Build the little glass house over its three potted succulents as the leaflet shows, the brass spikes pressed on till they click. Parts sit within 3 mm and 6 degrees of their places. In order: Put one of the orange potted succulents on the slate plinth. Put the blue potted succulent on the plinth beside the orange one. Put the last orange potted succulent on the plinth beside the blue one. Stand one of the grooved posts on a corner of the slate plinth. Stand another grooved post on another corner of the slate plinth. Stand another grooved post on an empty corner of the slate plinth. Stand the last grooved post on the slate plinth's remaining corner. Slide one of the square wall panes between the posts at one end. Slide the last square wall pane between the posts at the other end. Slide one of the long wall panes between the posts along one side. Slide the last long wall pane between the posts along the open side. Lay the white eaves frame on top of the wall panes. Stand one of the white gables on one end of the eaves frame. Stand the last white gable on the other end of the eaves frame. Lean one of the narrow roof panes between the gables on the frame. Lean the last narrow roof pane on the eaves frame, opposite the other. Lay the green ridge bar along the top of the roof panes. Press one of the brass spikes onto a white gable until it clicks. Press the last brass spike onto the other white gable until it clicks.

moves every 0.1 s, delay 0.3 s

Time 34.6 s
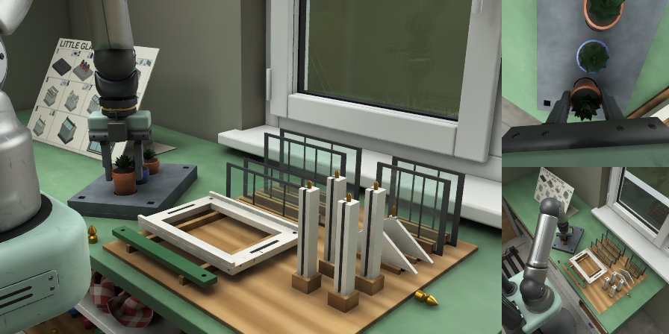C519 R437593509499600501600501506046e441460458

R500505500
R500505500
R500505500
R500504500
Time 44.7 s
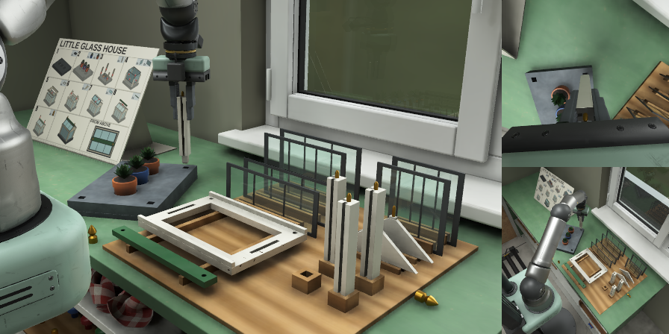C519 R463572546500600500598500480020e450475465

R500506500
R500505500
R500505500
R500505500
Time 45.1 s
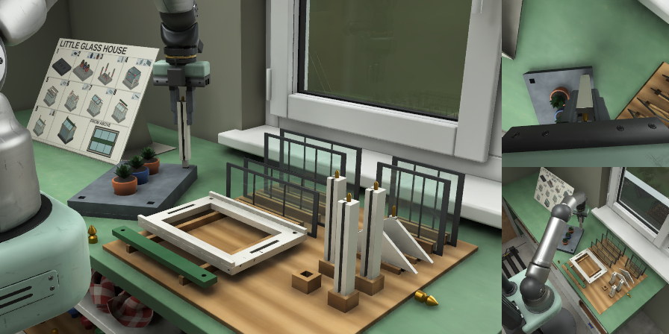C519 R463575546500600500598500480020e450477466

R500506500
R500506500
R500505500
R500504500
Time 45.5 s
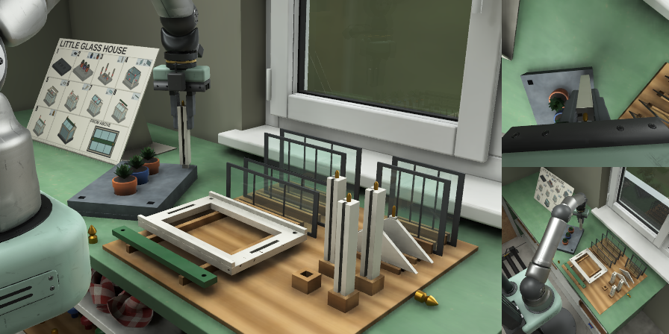C519 R463577546500600500598500480020e450478466

R500503500
hold
hold
R500500500
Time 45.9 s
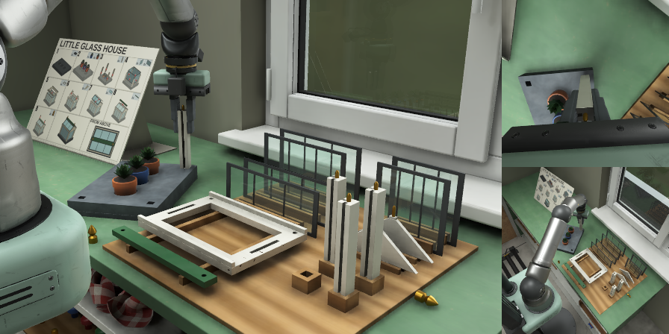C519 R463579546500600500598500480020e450479467

hold
hold
hold
R500500500500500500517
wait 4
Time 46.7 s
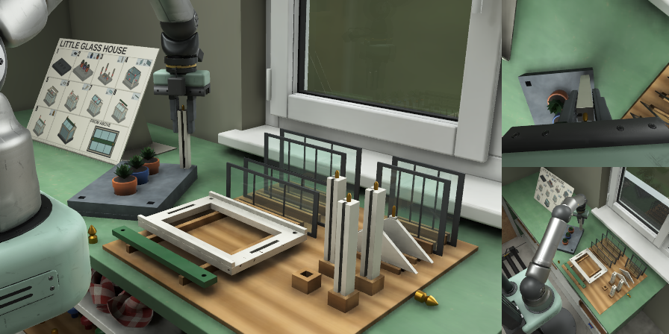C519 R463579546500600500598500480036e450479467

hold
R500489500
R501478500
R501469500
R501465498
R505464492500501500500
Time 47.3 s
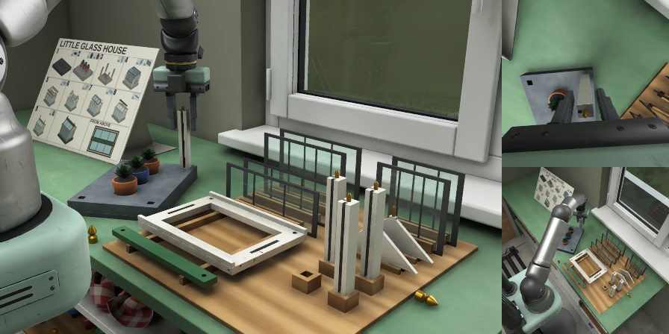C519 R463576546500600501598500480037e450478466

R510467483500503500500
R518480471499505500500
R523492462499506500504
R529499456500507500500
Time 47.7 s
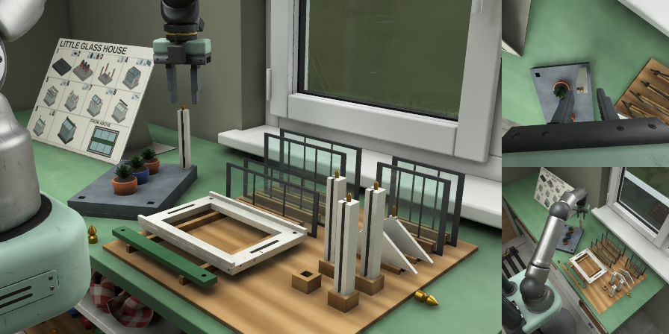C519 R465561543500600501598500479037e450470462

R531501452500508500500
R531503450500508500500
R531503450500508501500
R531502449499508501500
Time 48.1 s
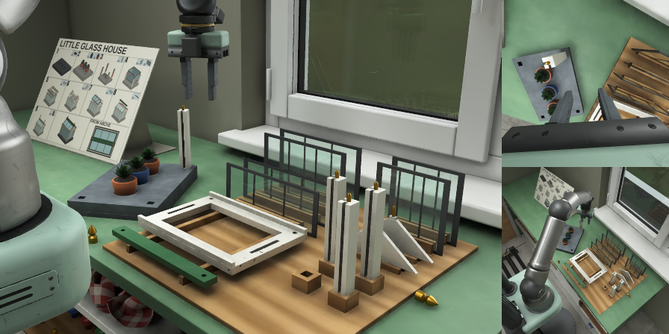C519 R476558526500600501595500469041e454457451

R531502449499508500500
R530502449499508500500
R531503449500508500500
R531503449500508500500
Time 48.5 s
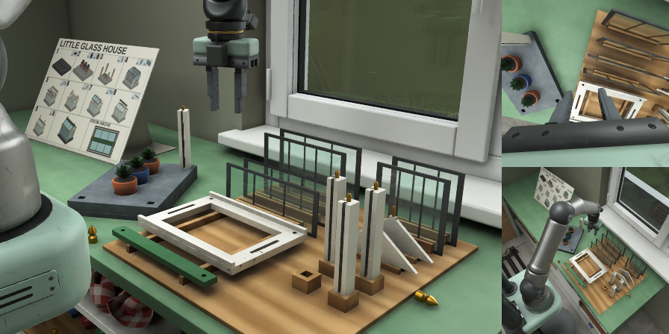C519 R488559507499600501591501459041e459448439

R530502449499508500505
R530501449499508500500
R531501449500508500500
R532502449500508500497
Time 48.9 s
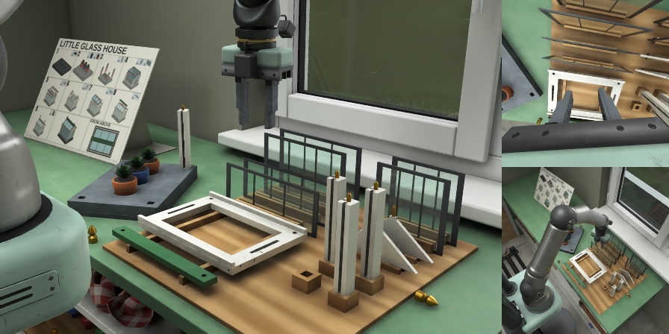C519 R502560484500600501585501448041e463442428

R532502452500508500500
R526502459500507500500
R520502466499505500500
R515502476499504500500
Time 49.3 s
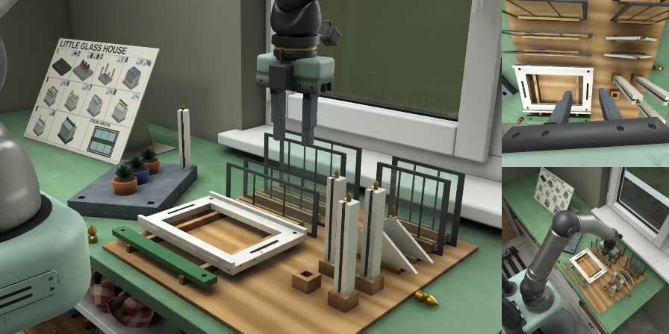C519 R517561459500600501577501436043e468439418

R511502483
R509501486500502500500
R508501486500502500505
R508503487500502500500
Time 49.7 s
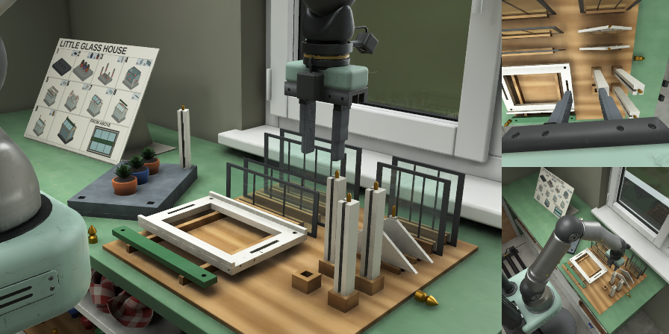C519 R526562446499600500572501431043e472439412

R507505489500502500497
R504503494
hold
R500500500
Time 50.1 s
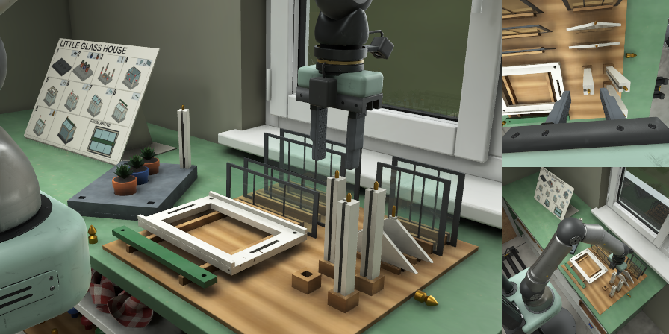C519 R529563440499600500570501429048e474439410

hold
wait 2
R499512501
R499524501500501499500
R500530501
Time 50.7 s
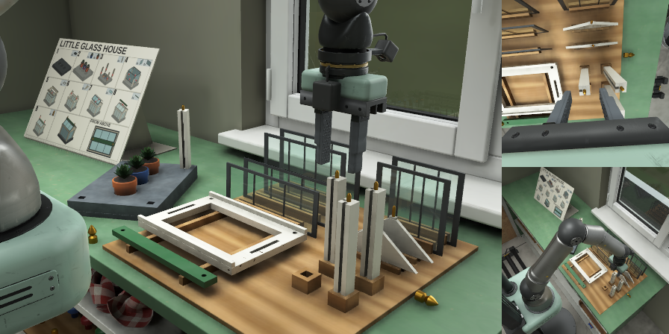C519 R530563439499600500570501428045e475440410

R500530500
R500525499
R500517499
R500508500
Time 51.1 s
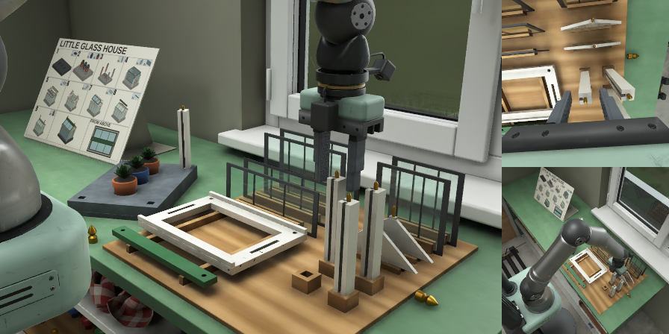C519 R530570439500600500569500428045e479443413

hold
hold
R499500500500500500460
R500500500500500500460
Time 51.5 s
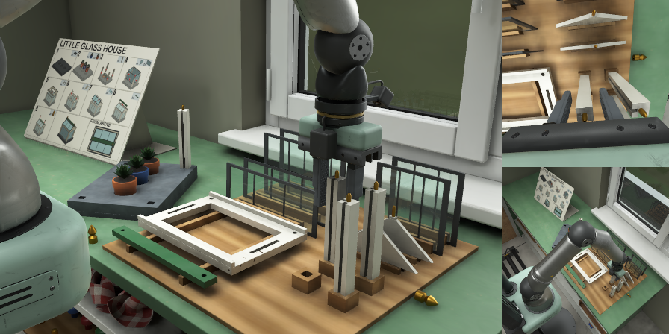C519 R530580439500600500569500428045e483448415

R500500500500500500460
R500500500500500500481
hold
hold
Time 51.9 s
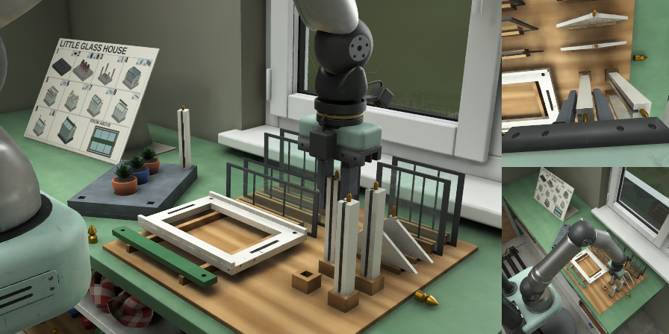C519 R530580439500600500569500428027e483448415

R500489499
R499477500
R495468503500502500500
R489468508500504500500
R478477516500508500500
